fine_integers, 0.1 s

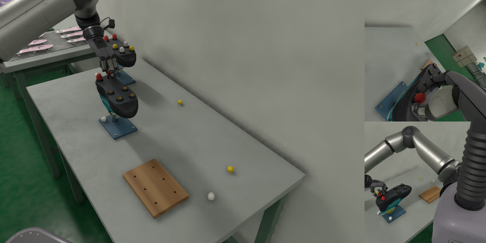R 474 -198 184, 0 0 -100, -49 -87 0, 25, tips 13 21 105, 20 58 105, 6 59 106, -8 34 56. Base. Camera -194 -743 619, 73 31 -61, 40 -92 2
47401,-19839,18374,30399,-7928,-3,2499,1255,2079,10478,1968,5823,10508,577,5853,10558,-804,3353,5556,0,0,0

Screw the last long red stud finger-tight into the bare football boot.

47360,-19869,18385,31371,1854,-16,2512,1272,2087,10479,2017,5907,10523,593,5804,10542,-806,3352,5566,8,11,4
